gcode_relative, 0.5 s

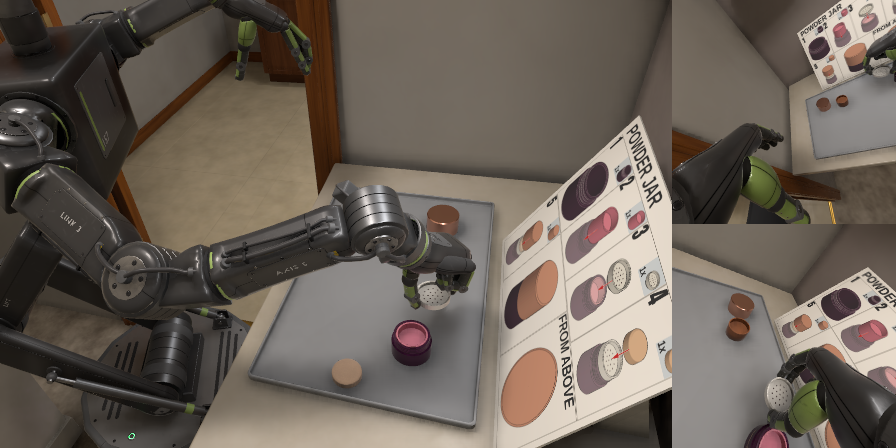R 633 -403 71, 1 0 -100, 91 43 1, 43, tips 15 16 124, 24 74 125, 6 75 125, -10 40 60, -21 39 54. L 425 -33 282, 0 0 -100, -100 0 0, 96, tips 15 12 123, 21 -106 124, 4 -106 125, -13 -107 122, -28 -104 102. Camera 485 -900 624, 2 77 -63, 99 -9 -7

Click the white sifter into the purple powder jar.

T1 G91 G1 X-39.3 Y-44.6 Z-5.7 A-0.1 B0.1 C-4.5 S28.8
T1 M100 (ring) 0.2 1.5 -3.0
T1 M100 (little) -0.4 1.1 -2.0
T2 G91 G1 X0.2 Y0.4 Z-0.1
